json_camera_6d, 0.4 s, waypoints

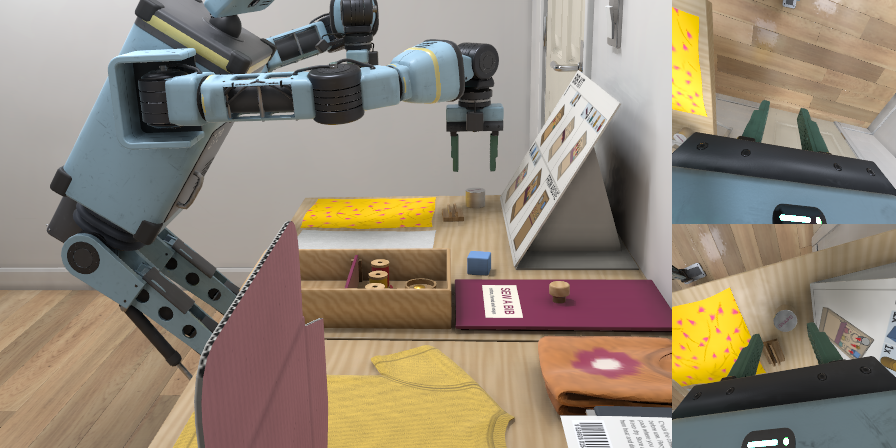R 280 -120 1634, 4 96 29, 99 0 -14, 62. L 58 -291 1904, 5 95 29, 10 -30 95, 40. Base. Camera 467, -5 -95 -29
{"right": {"position": [0.280, -0.120, 1.634], "rotation": [0.134, -0.296, 0.946, 0.990, -0.003, -0.142], "gripper": 0.062}, "left": {"position": [0.058, -0.291, 1.904], "rotation": [-0.994, 0.021, 0.109, 0.098, -0.298, 0.949], "gripper": 0.040}, "base": [0.000, 0.000, 0.000]}

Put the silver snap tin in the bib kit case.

{"right": {"position": [0.283, -0.064, 1.647], "rotation": [0.134, -0.297, 0.946, 0.990, -0.005, -0.142], "gripper": 0.062}, "left": {"position": [0.058, -0.291, 1.904], "rotation": [-0.994, 0.021, 0.108, 0.097, -0.297, 0.950], "gripper": 0.040}, "base": [0.000, 0.000, 0.000]}
